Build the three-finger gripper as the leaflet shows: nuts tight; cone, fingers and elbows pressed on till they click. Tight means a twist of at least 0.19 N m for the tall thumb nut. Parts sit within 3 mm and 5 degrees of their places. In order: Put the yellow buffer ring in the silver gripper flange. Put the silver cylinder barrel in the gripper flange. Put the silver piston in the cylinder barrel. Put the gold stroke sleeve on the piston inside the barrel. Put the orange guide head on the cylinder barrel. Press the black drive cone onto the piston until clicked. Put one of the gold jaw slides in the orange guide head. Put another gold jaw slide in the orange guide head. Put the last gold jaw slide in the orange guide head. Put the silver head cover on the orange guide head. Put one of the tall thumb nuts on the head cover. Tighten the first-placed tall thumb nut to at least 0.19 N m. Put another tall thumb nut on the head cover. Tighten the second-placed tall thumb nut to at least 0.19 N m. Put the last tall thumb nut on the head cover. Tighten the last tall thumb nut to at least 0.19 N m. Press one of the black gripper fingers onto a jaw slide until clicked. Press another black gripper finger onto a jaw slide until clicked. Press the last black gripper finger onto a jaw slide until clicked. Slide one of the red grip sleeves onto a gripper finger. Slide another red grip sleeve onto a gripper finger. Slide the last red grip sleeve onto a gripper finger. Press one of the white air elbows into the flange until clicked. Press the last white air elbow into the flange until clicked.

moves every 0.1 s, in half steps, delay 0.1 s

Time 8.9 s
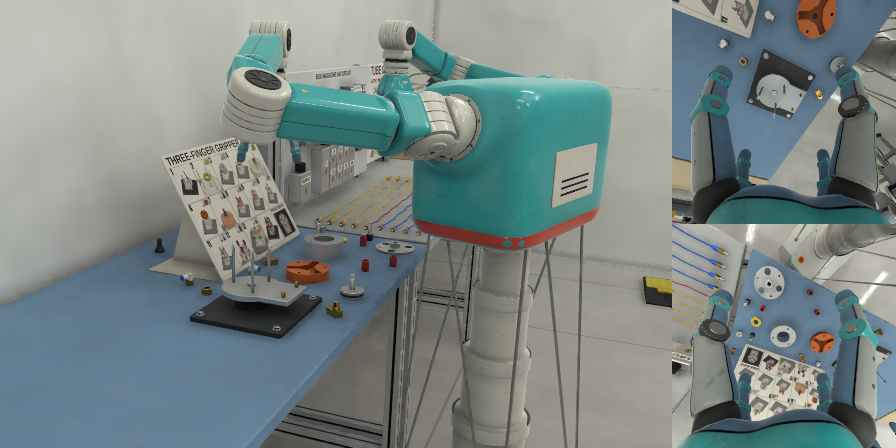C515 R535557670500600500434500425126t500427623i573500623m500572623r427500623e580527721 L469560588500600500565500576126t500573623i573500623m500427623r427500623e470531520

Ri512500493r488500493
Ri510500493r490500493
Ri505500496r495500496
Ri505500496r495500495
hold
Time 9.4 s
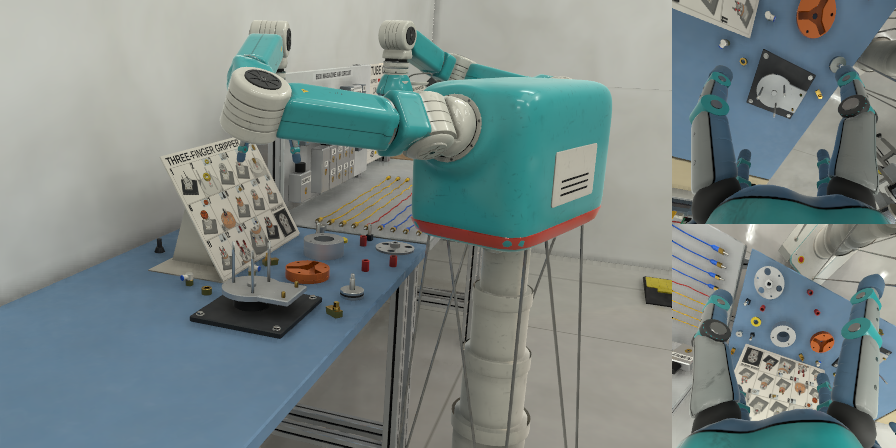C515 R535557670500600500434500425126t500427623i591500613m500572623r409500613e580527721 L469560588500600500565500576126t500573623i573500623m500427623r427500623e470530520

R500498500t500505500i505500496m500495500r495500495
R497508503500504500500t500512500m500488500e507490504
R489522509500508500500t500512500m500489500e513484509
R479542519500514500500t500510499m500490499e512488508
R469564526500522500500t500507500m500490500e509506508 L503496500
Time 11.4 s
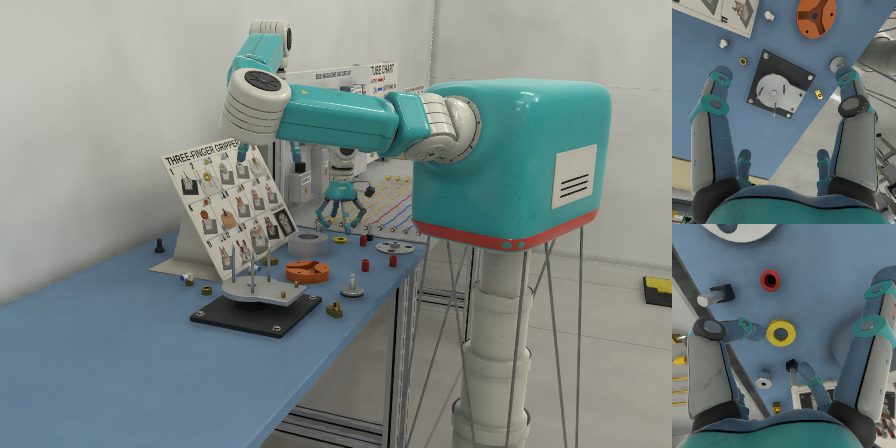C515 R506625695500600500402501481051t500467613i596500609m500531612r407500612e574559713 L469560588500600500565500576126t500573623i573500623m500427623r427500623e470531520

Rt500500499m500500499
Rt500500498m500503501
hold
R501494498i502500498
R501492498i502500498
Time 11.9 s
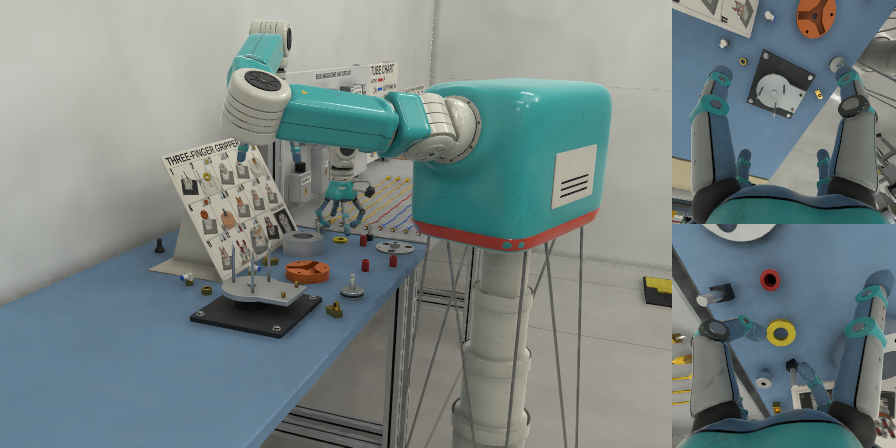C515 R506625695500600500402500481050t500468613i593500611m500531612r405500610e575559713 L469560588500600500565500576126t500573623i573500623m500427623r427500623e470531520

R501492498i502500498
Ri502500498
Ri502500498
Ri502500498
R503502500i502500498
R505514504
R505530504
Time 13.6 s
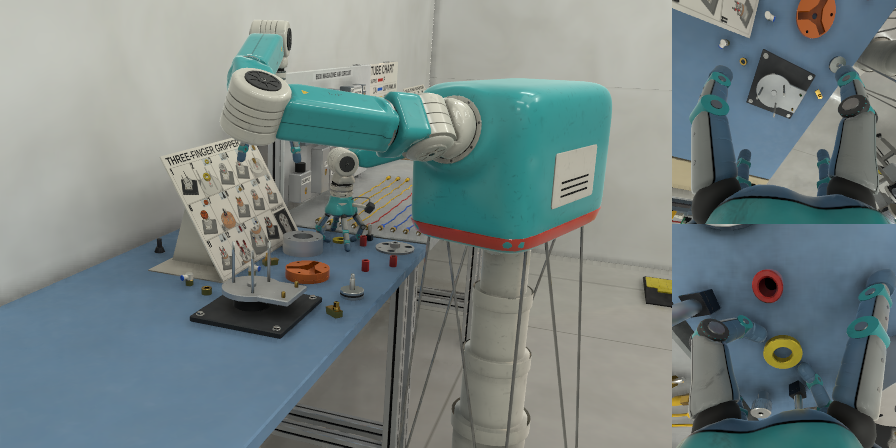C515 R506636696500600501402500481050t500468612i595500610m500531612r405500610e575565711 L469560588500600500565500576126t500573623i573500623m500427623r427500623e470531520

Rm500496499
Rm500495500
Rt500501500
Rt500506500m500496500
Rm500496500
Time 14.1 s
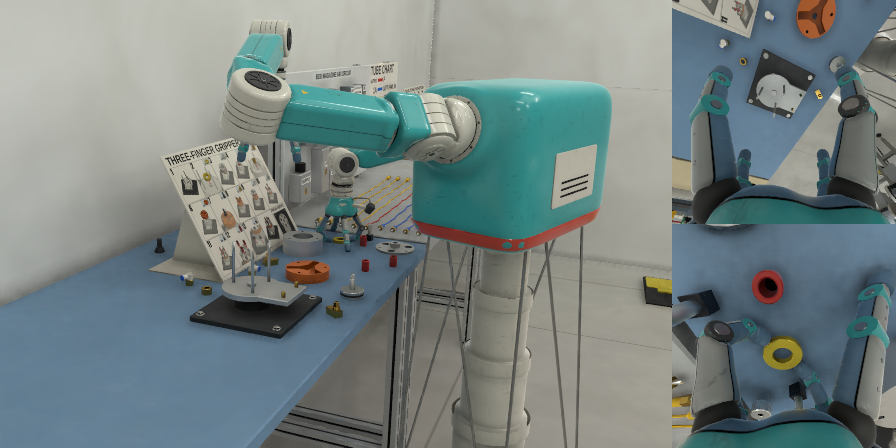C515 R507636696500600501402500481039t500473611i594500610m500525611r405500610e575565711 L469560588500600500565500576126t500573623i573500623m500427623r427500623e470531520

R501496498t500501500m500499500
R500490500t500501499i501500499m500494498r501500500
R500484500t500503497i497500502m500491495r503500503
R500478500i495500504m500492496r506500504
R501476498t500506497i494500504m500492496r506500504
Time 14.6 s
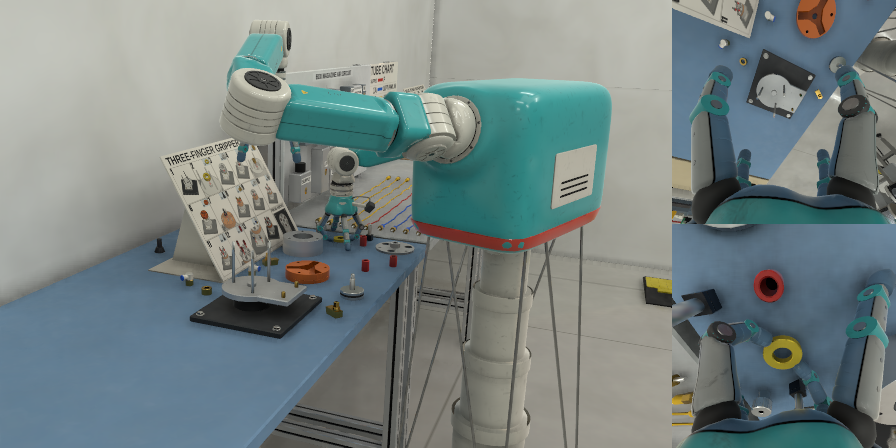C515 R507635696500600501402500481036t500475611i593500612m500524611r407500612e575564711 L469560588500600500565500576126t500573623i573500623m500427623r427500623e470531520

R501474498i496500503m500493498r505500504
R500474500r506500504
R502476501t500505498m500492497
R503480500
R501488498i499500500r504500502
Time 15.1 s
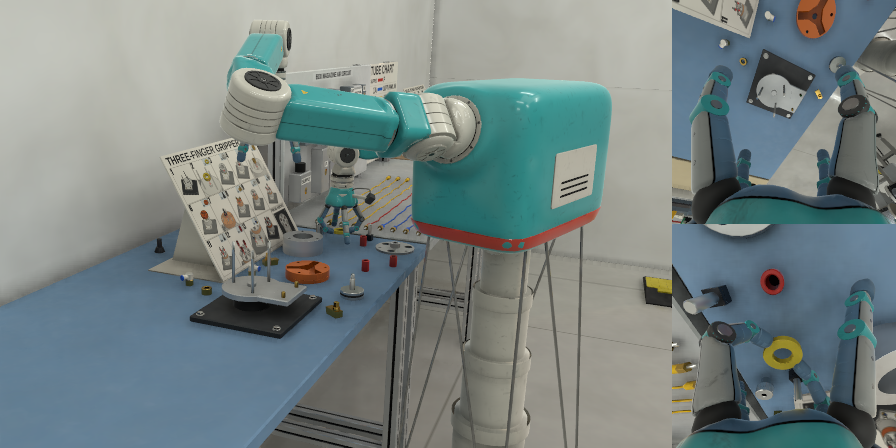C515 R507630696500600501402500481035t500476611i585500618m500524611r416500618e575562713 L469560588500600500565500576126t500573623i573500623m500427623r427500623e470531520

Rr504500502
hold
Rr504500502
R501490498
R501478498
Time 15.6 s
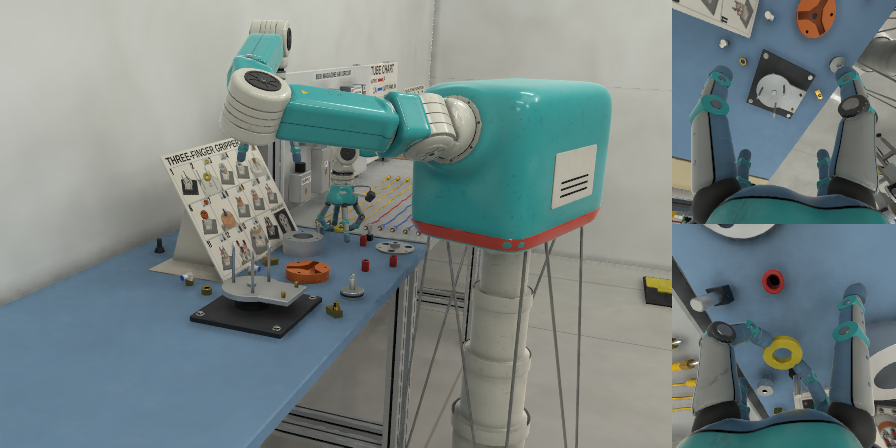C515 R507629696500600500402500481035t500476611i580500620m500524611r421500620e575561713 L469560588500600500565500576126t500573623i573500623m500427623r427500623e470531520

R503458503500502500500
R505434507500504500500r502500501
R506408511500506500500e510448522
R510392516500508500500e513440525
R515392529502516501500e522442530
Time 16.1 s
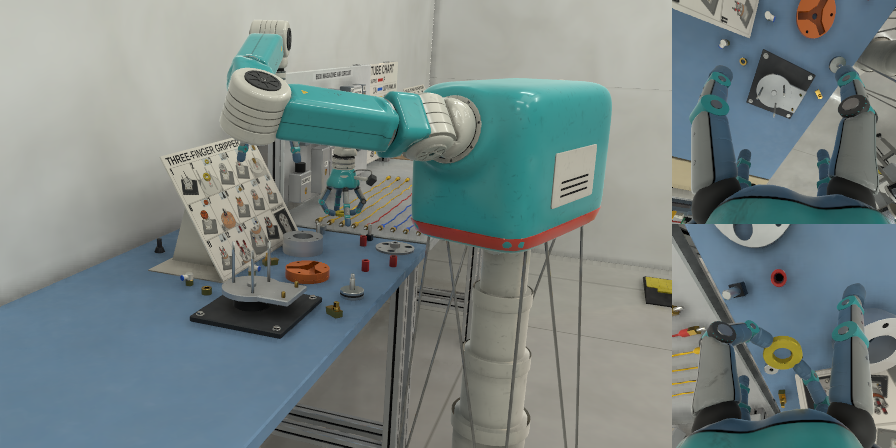C515 R507615697500600500401500483035t500476611i580500621m500524611r424500622e576554716 L469560588500600500565500576126t500573623i573500623m500427623r427500623e470531520

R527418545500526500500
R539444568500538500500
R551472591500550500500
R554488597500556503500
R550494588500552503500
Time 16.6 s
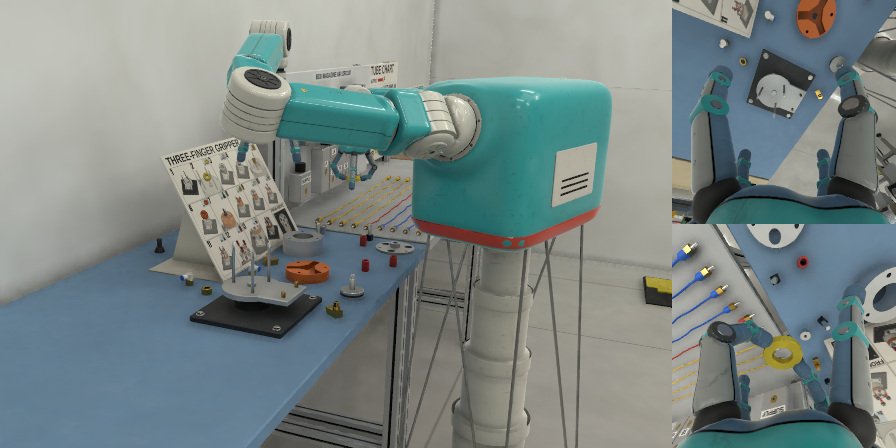C515 R517597715499600501402499518035t500476611i580500621m500524611r424500622e590544729 L469560588500600500565500576126t500573623i573500623m500427623r427500623e470530520

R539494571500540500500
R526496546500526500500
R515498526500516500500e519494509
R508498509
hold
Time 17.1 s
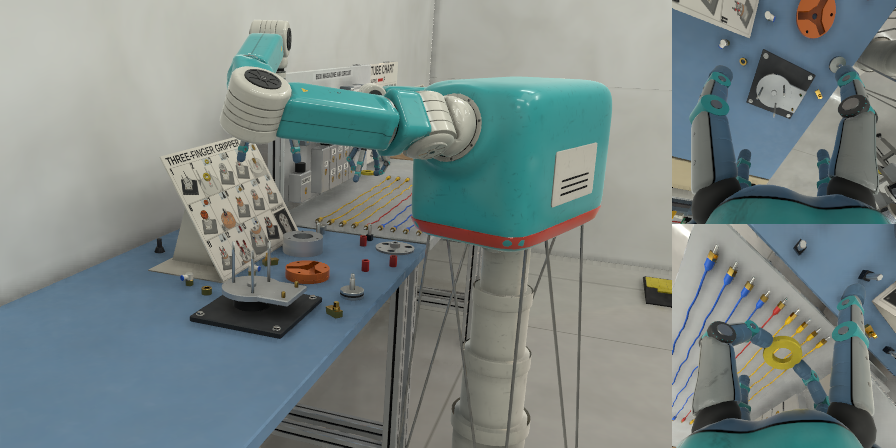C515 R525597729498600501410498544035t500476611i580500621m500524611r424500622e598544732 L469560588500600500565500576126t500573623i573500623m500427623r427500623e470530520

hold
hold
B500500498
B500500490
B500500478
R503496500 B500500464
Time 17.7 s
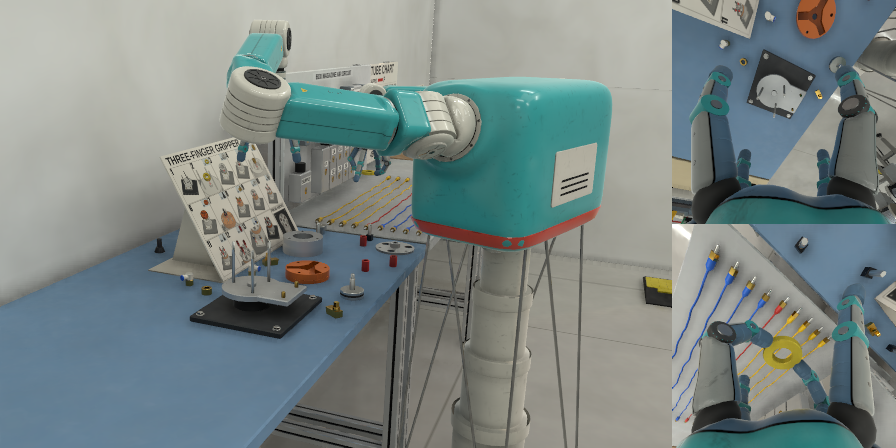C515 R526597730498600501411498546035t500476611i580500621m500524611r424500622e601544732 L468560590500600500566500575126t500573623i573500623m500427623r427500623e468530523

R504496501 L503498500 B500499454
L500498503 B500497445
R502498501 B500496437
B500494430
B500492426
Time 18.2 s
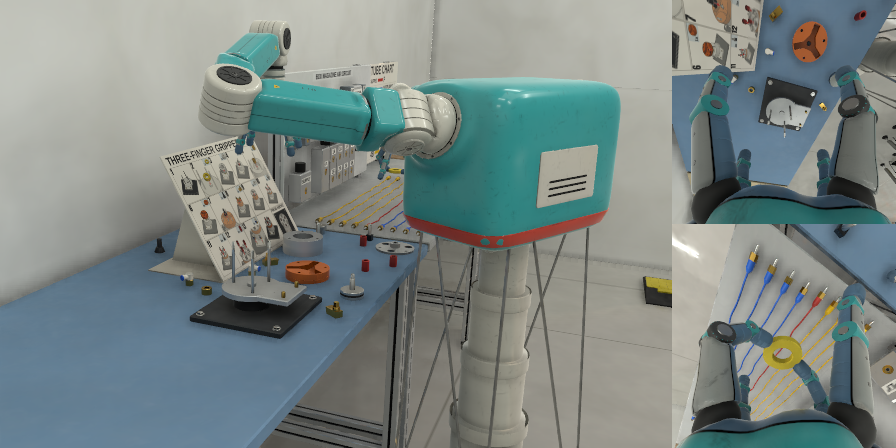C515 R548597738498600501420498560035t500476611i580500621m500524611r424500622e620544728 L467560610500600500578500563126t500573623i573500623m500427623r427500623e456531543

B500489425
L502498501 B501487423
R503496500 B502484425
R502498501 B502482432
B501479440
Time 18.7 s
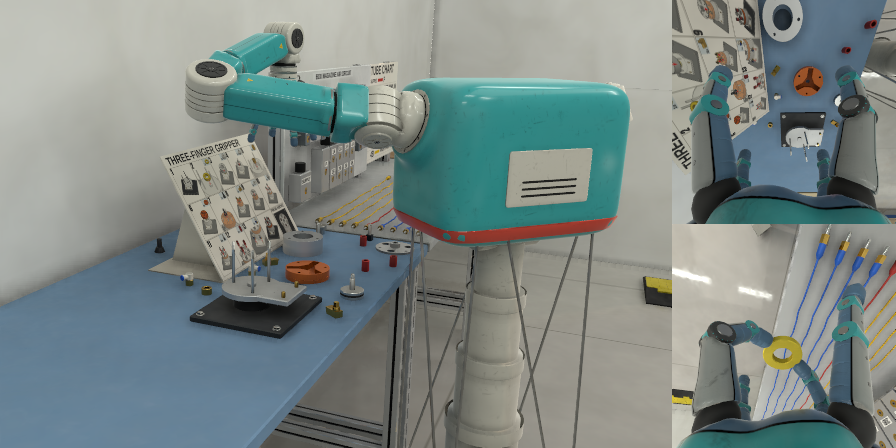C515 R590597744499600502443498582035t500476611i580500621m500524611r424500622e658544710 L473560648500600500594500535126t500573623i573500623m500427623r427500623e441531592

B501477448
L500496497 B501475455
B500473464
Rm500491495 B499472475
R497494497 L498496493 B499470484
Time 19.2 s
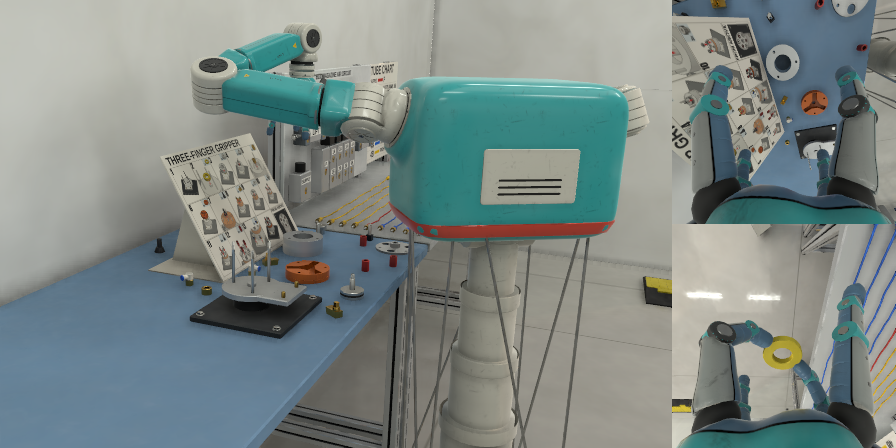C515 R612597743499600502457498590035t500476611i580500621m500524611r424500622e671544700 L480560667500600500598500520126t500573623i573500623m500427623r427500623e439531613

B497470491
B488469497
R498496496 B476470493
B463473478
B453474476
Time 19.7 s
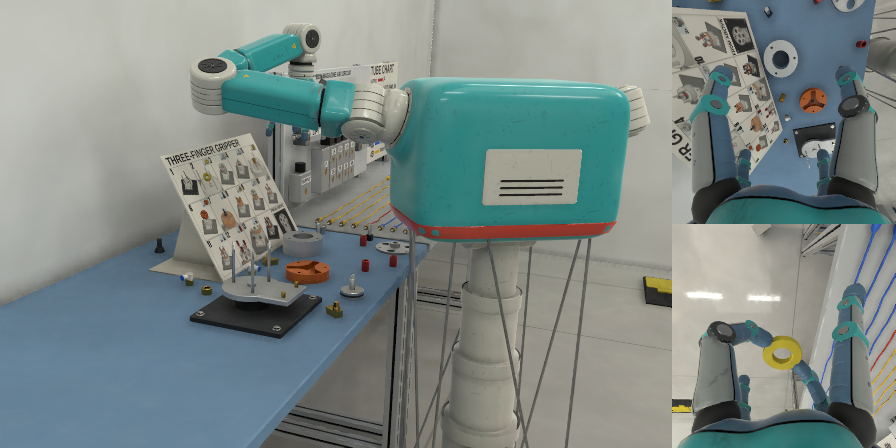C515 R610597740499600501455498589035t500475611i580500621m500523610r424500622e670544697 L480560661500600500598500521126t500573623i573500623m500427623r427500623e440530606

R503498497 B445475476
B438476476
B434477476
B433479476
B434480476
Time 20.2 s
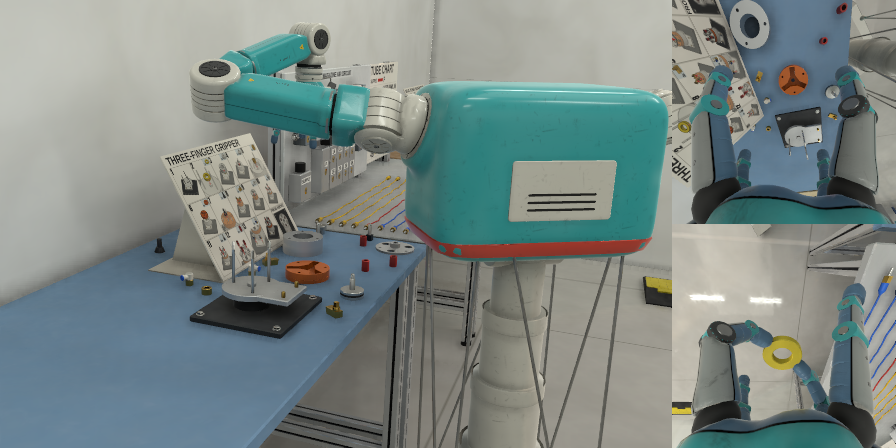C515 R616596711499600502455498590035t500475611i580500621m500523610r424500622e676544669 L486559632500600500598500521126t500573623i573500623m500427623r427500623e446530578

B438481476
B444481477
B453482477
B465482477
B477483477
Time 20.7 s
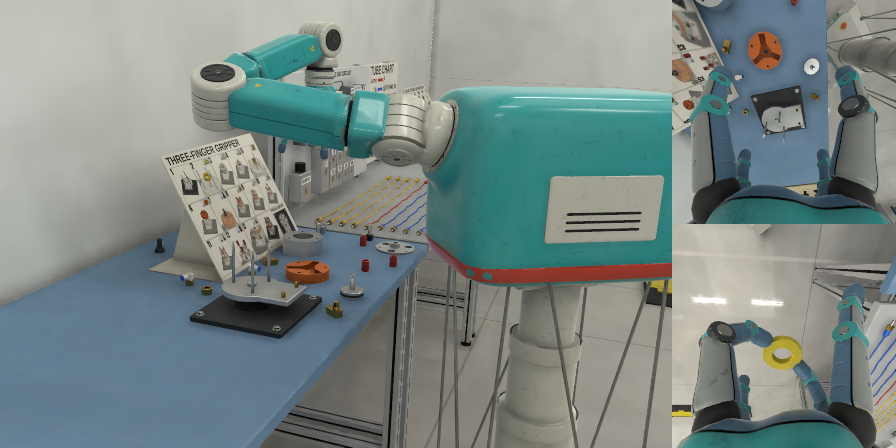C515 R622596682499600502455498589035t500475611i580500621m500523610r424500622e682544641 L492559603500600501598500521126t500573623i573500623m500427623r427500623e452531549

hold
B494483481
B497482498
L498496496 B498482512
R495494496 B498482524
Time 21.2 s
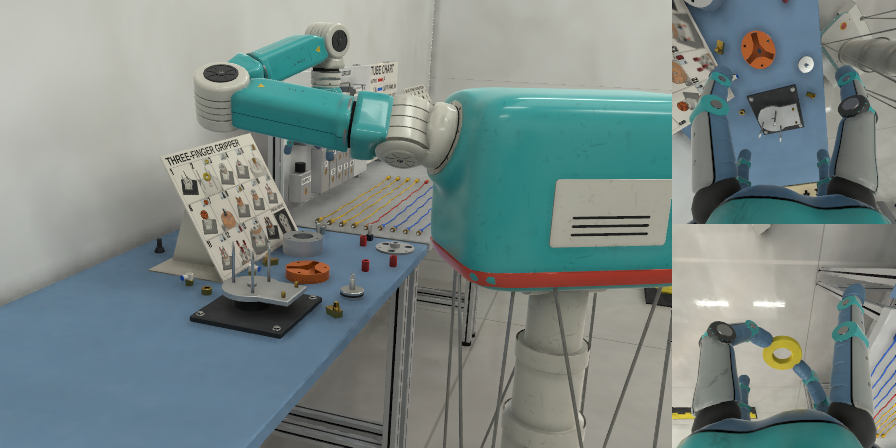C515 R627597677499600502458498591035t500475611i580500621m500523610r424500622e685544634 L494560602500600500598500518126t500573623i573500623m500427623r427500623e453530548

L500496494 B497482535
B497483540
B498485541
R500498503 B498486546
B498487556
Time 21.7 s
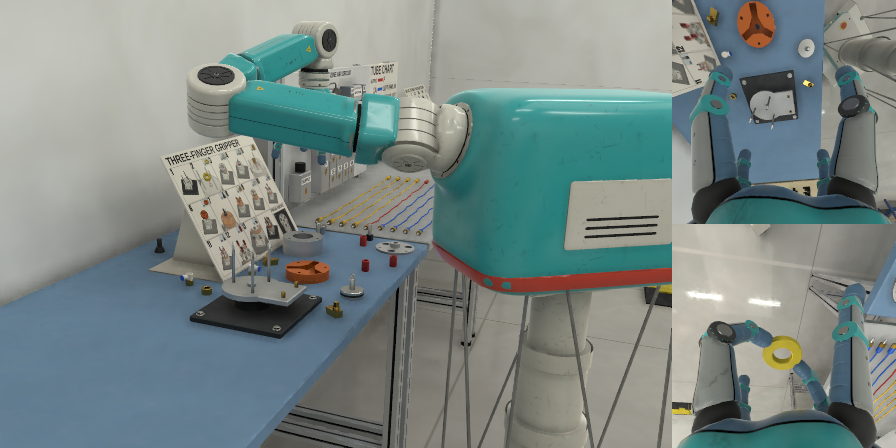C515 R612596678499600502448498585035t500475611i580500621m500523610r424500622e675544642 L489559589500600500596500529126t500573623i573500623m500427623r427500623e454530531

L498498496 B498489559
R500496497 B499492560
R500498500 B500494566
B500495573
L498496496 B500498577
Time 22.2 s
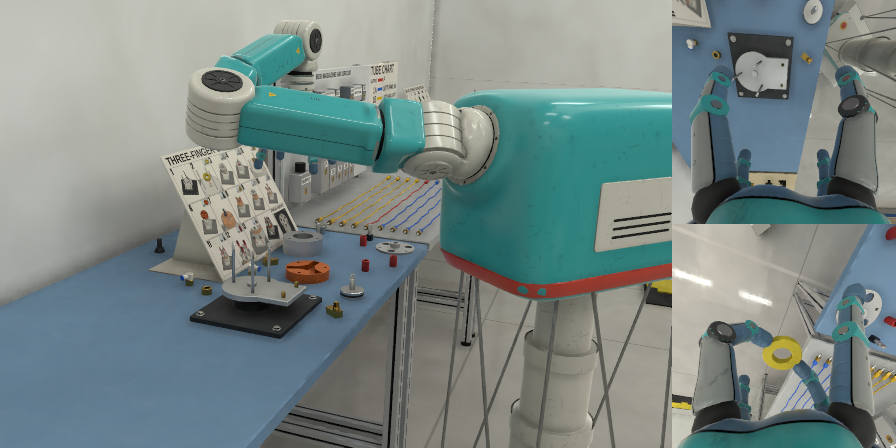C515 R582597677499600501431498572035t500475611i580500621m500523610r424500622e652544656 L482560563500600500587500549126t500573623i573500623m500427623r427500623e461530499

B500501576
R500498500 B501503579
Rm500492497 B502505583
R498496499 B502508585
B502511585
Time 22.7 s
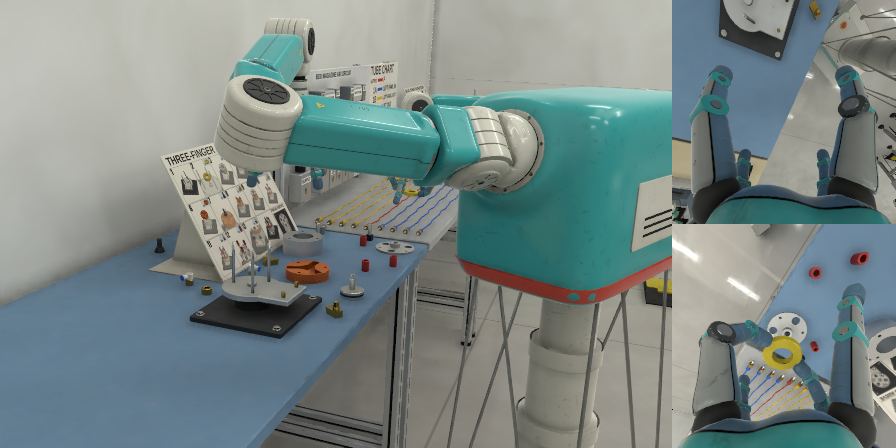C515 R540597665498600501411498546035t500475611i580500621m500523611r424500622e609544667 L482559525500600500567500575126t500573623i573500623m500427623r427500623e485530453

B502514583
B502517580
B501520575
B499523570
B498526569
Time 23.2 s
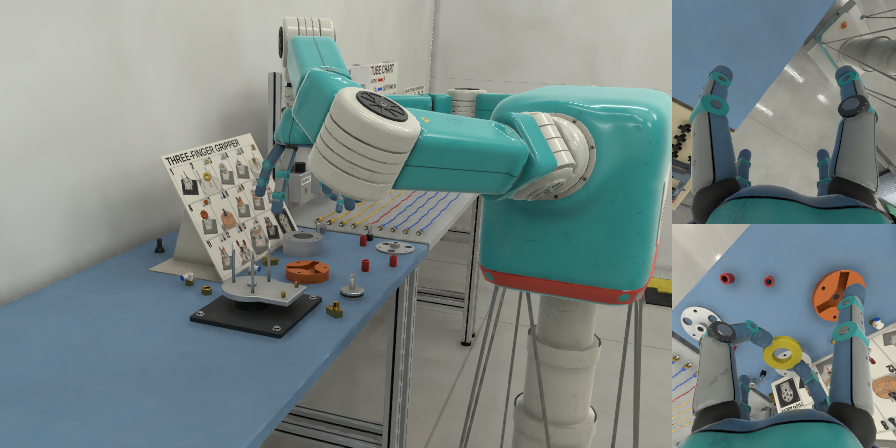C515 R505596643498600500402498518035t500475611i580500621m500523611r424500622e574544667 L491560492500600500542500591126t500573623i573500623m500427623r427500623e512530428

B497528570
L500498497 B497531569
B498534571
B499536570
L498498499 B500539560
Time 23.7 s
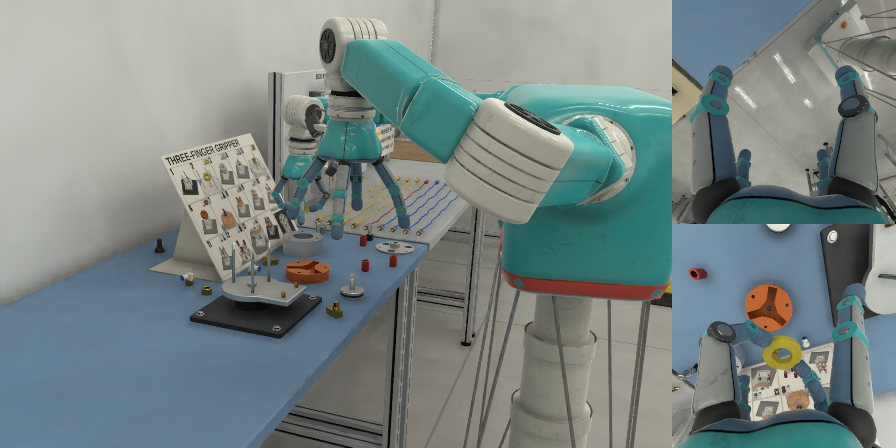C515 R479596613498600500401498488035t500475611i580500621m500523611r424500622e536544655 L510559464500600500513500599126t500573623i573500623m500427623r427500623e551530408

B501541562
B503542564
B505545552
B507546536
L499496504 B507548521
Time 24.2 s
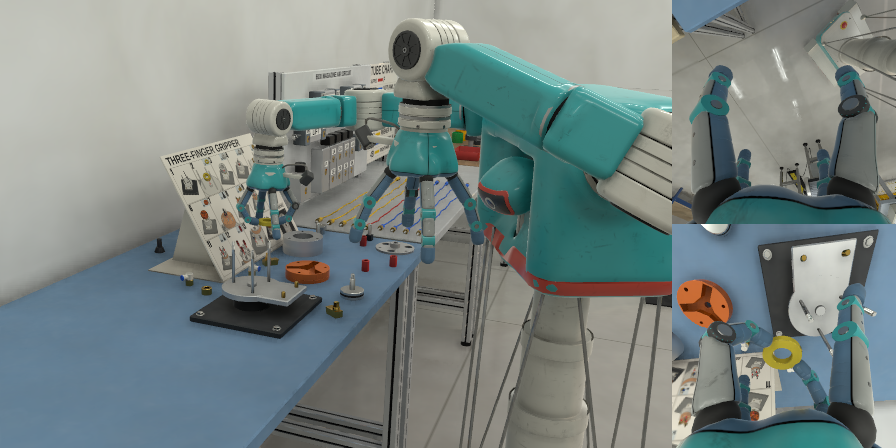C515 R466596586498600499406498467035t500475611i580500621m500523611r424500622e515544641 L528560447500600500491500600126t500573623i573500623m500427623r427500623e578530402

R502498504 B505549511
B504550510
B504550515
B504551511
hold
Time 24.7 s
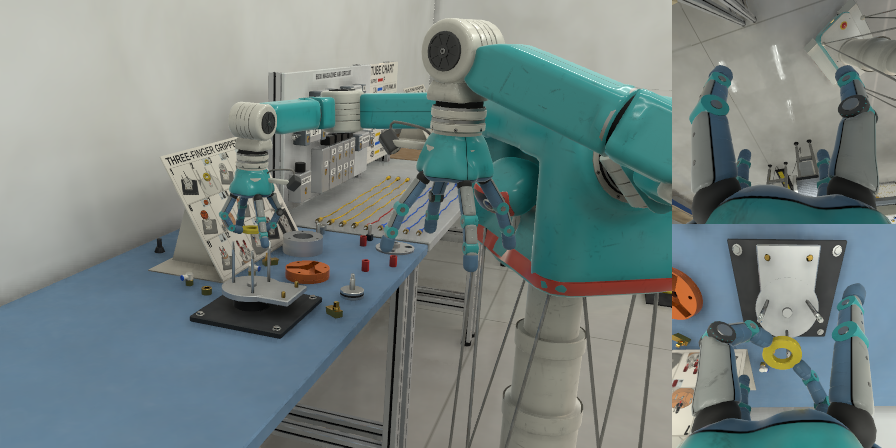C515 R461596574498600499409498458035t500475611i580500621m500523611r424500622e504544633 L536559442500600500482500598126t500573623i573500623m500427623r427500623e590530401

hold
L503496503
hold
hold
hold
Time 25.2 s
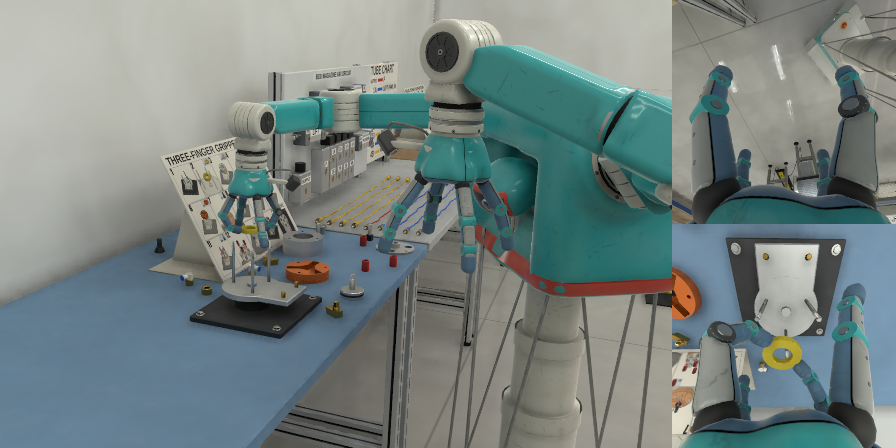C515 R461596575498600499409498459035t500475611i580500621m500523611r424500622e504544634 L534560442500600500483500599126t500573623i573500623m500427623r427500623e588530401

R504510493500502500500 B500500500
R507522485
R509546484501500498500
R503568503501504498500 L500496503
R502580504
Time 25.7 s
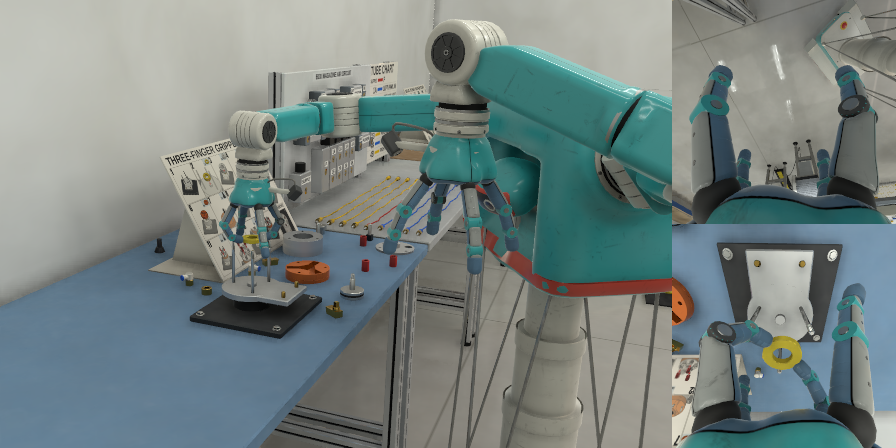C515 R462602572499600500409499459035t500475611i580500621m500523611r424500622e504547631 L535560442500600500482500598126t500573623i573500623m500427623r427500623e589530401

R503572503499500502500
R505550497 L507498498
R503528497 L507498498
R498512496 L503498500
hold
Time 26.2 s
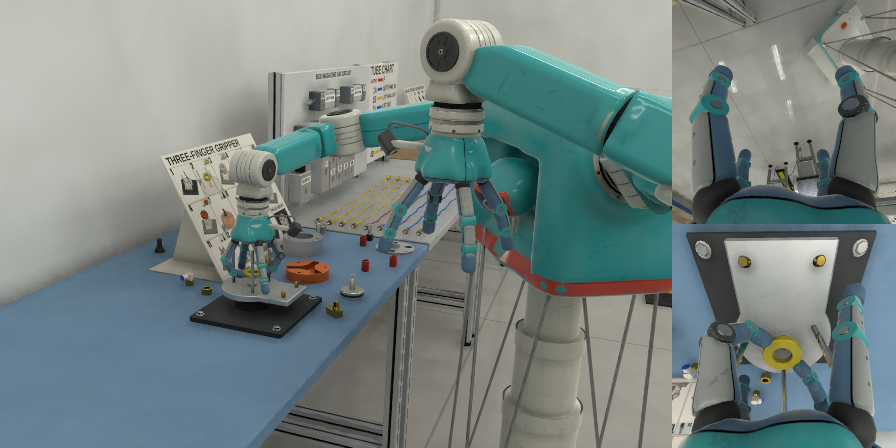C515 R462619573499600500408498461035t500475611i580500621m500523611r424500622e505556631 L534560442500600500483500599126t500573623i573500623m500427623r427500623e588530401

R503496500
hold
R502498501
R502502501
R502504501501500498500
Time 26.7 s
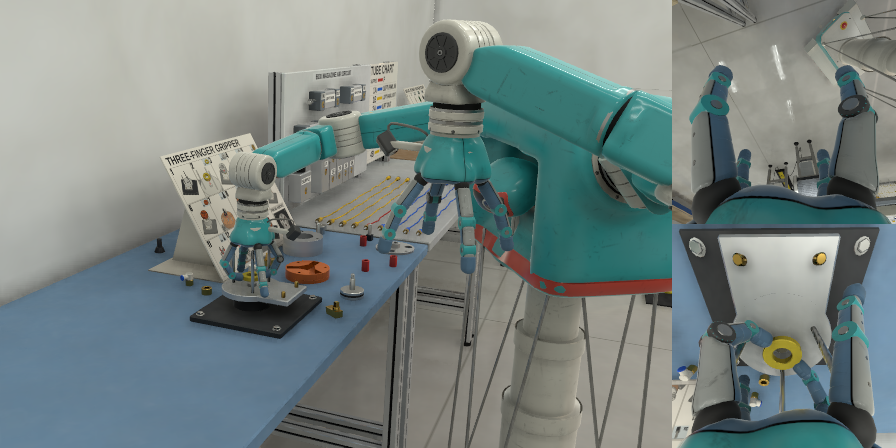C515 R462620573498600499408498460035t500475611i580500621m500523611r424500622e506556630 L534560442500600500483500599126t500573623i573500623m500427623r427500623e588530401

R502506501
R500508500
R500510500
R500508500
hold
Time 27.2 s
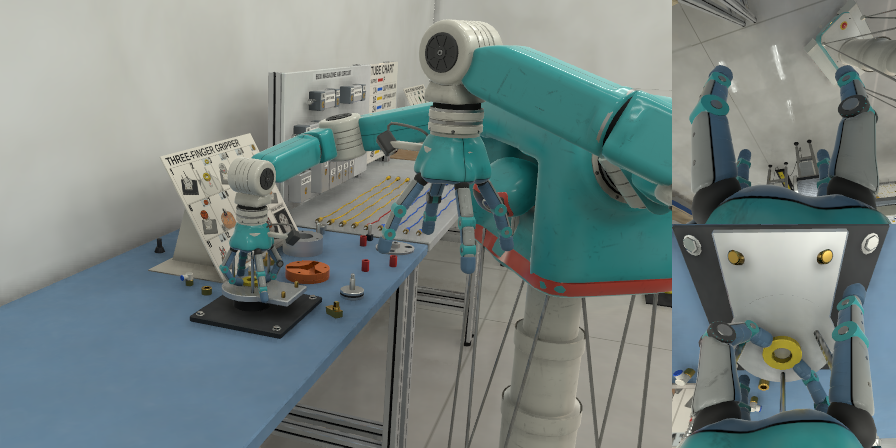C515 R462622573499600500408499460035t500475611i580500621m500523611r424500622e506558630 L534560442500600500483500599126t500573623i573500623m500427623r427500623e588530401

R501502498
hold
hold
Rt500504499i505500497m500494497
Rt500501499i501500499m500498499
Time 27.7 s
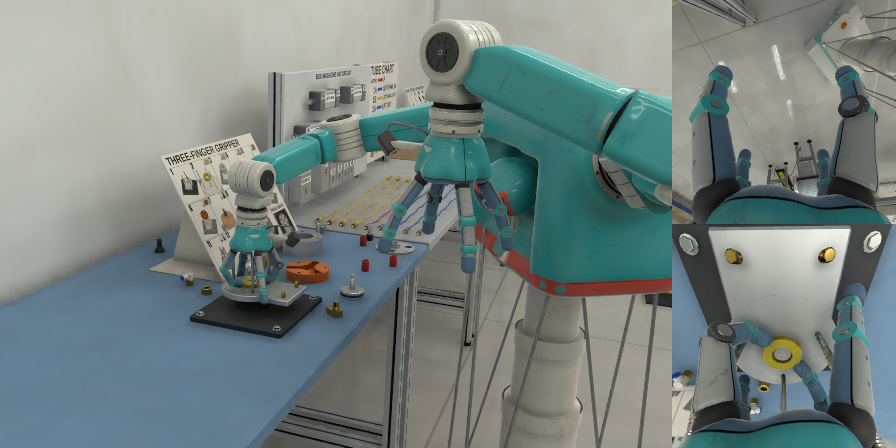C515 R461623573499600499408499461035t500475611i580500621m500523611r424500622e506558630 L534560442500600500483500599126t500573623i573500623m500427623r427500623e588530401

Rt500499500i499500500m500501500
Rt500498500i501500500m500502500
Rt500497500i500500501m500503500
Rt500496500m500504500
Rt500493503i506500496m500507502r490500494
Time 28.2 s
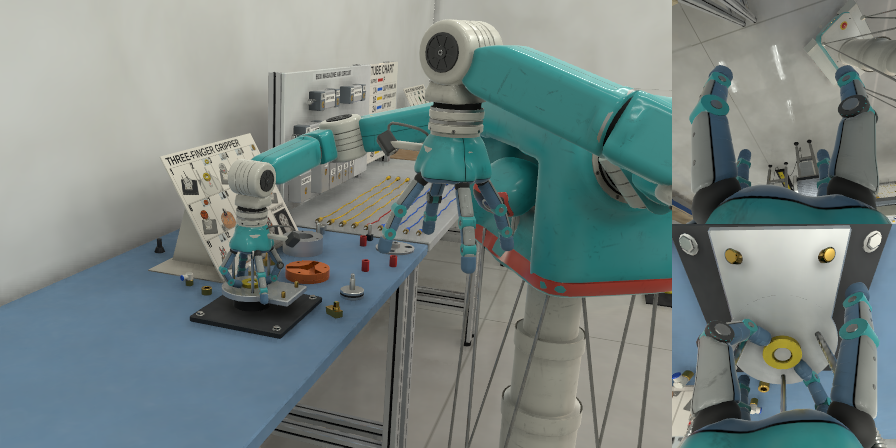C515 R461623573499600499408499461041t500472611i582500620m500526611r424500622e506558630 L534560442500600500483500599126t500573623i573500623m500427623r427500623e588530401

Ri509500494r488500493
Ri515500489r488500493
Rt500495503i513500489m500504502r489500493
R503498500t500495502r491500493
R503488500m500504502r493500495
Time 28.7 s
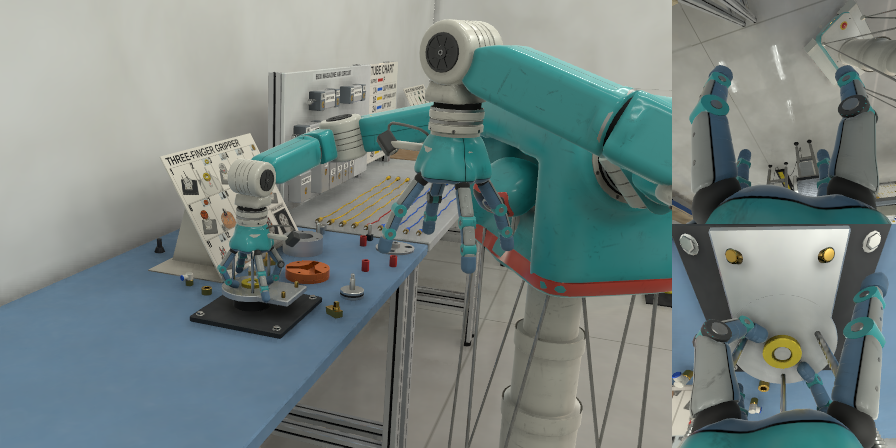C515 R461623573499600499408499461049t500469612i593500611m500531612r409500613e506558630 L534560442500600500483500599126t500573623i573500623m500427623r427500623e588530401

R501472498t500495502i508500492m500504502
R501442498t500499500i509500491m500501500r497500497e495466506
R502418501t500502500
R500408503i502500497m500499499r499500499
R502412501i499500501
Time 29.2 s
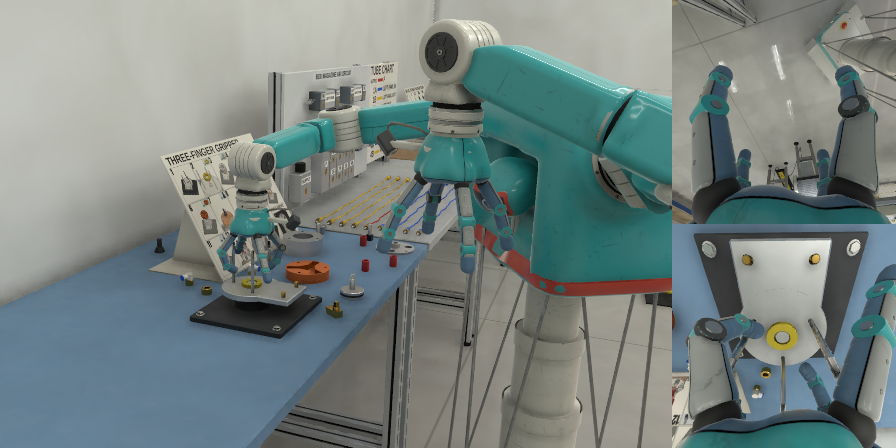C515 R462610573499600500408499460055t500466614i600500605m500534614r404500609e505550632 L534560442500600500483500599126t500573623i573500623m500427623r427500623e588530401

R500432500i498500502
R500456500
R502478501
hold
hold
